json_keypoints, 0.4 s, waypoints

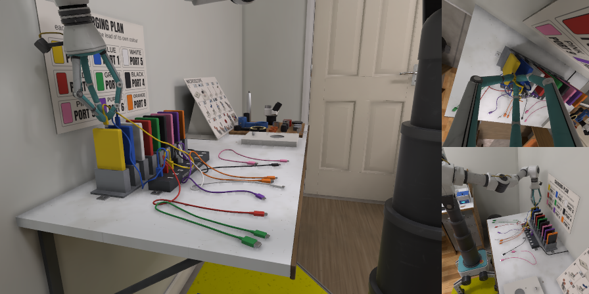R 682 -1 191, -1 -23 -97, -3 -97 23, 0, tips 0 -10 198, 4 4 198, -3 4 198. Base. Camera 214 562 286, 30 -92 -25, -95 -30 -2
{"arm": {"points": [683.0, 26.4, 308.2, 682.4, 8.7, 189.1, 681.9, -10.9, 193.7], "thumb": [0.0, -9.6, 197.5], "index": [3.7, 3.5, 198.2], "middle": [-2.6, 3.8, 198.0]}, "base": [0.0, 0.0, 0.000]}

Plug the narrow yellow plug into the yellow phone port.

{"arm": {"points": [682.4, 26.0, 308.3, 682.4, 42.2, 181.5, 680.7, -43.7, 201.1], "thumb": [0.0, 27.0, 178.8], "index": [-41.3, -23.7, 166.3], "middle": [41.3, -23.4, 166.1]}, "base": [0.2, 0.0, 0.000]}
